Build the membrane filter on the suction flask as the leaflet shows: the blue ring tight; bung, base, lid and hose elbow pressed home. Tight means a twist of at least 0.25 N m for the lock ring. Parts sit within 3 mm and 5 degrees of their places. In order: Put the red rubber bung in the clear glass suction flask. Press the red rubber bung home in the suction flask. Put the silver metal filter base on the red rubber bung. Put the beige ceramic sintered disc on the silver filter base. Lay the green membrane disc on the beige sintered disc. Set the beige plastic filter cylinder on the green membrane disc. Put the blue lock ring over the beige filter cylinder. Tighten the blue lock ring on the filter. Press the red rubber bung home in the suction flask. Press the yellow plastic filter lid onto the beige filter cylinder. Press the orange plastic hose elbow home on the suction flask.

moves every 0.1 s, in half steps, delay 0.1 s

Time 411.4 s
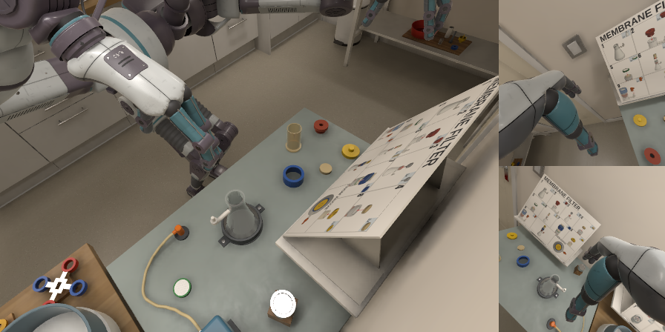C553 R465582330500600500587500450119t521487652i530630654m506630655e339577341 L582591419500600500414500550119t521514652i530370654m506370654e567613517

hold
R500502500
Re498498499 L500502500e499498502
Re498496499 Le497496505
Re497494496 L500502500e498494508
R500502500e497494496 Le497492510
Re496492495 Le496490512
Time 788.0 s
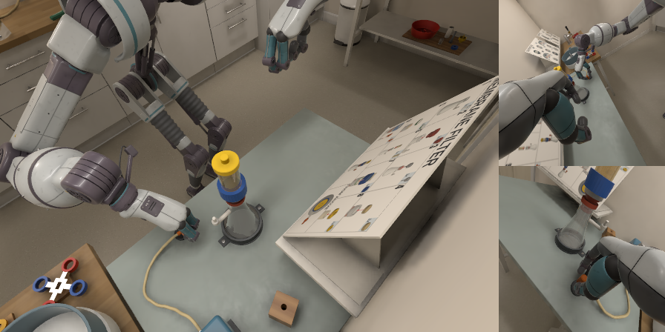C553 R444663327503600507592500460021t522538653i530578654m506579654e320648373 L515598398500600501565500576021t524470633i525413635m509446593e560554524

Rt500504500i500496500m500496500
Rt500504500i500495500m500496500
Rt500504500i500495500m500496500
Rt499504500i500495500m500495500
Rt499499500i500497500m500501500
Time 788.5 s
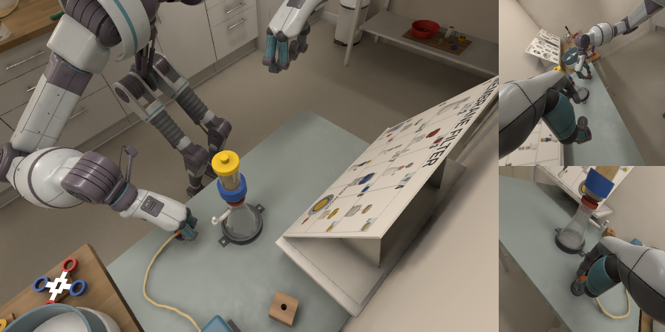C553 R444663327503600507592500460009t522542654i530571655m506573655e320648373 L515598398500600501565500576021t524470633i525413635m509446593e560554524

Rt500506498i500497499m500499499
Rt501512496i500494497m500497498
Rt501514496i500493497m500495498
Rt501510497i500495498m500496498
hold
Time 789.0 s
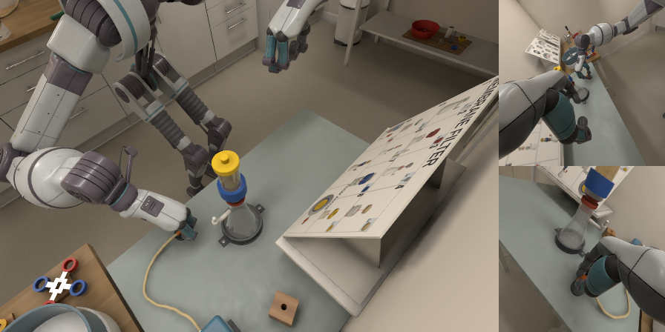C553 R444663327503600507592500460007t522545653i530570654m506574654e320648373 L515598398500600501565500576021t524470633i525413635m509446593e560554524

Rm500495498
hold
hold
R500498500
R502494501
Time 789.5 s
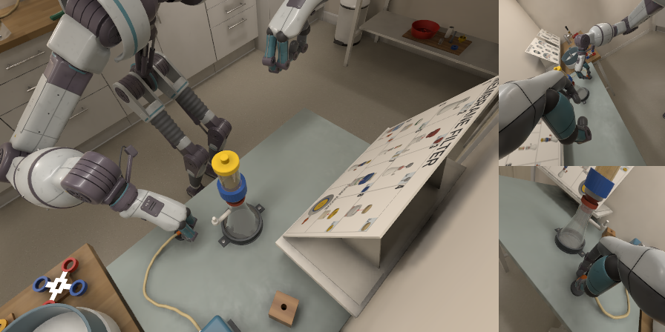C553 R444663327503600507592500460006t522545653i530570654m505573654e320648373 L515598398500600501565500576021t524470633i525413635m509446593e560554524

R502488501
R502486501
R500486500
R499488502
R499488502
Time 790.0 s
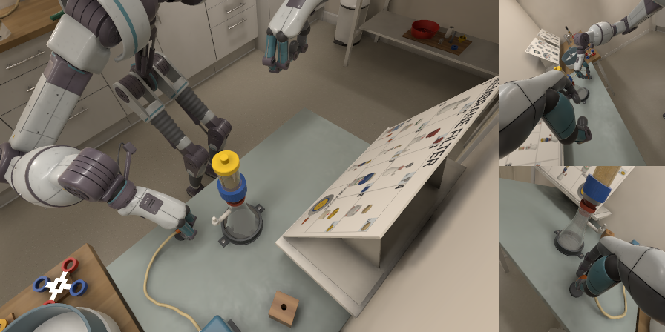C553 R444660327503600507592500460006t522545653i530570654m505573654e320647372 L515598398500600501565500576021t524470633i525413635m509446593e560554524

R500488500
R500488500
R500488500
R500488500
R500486500
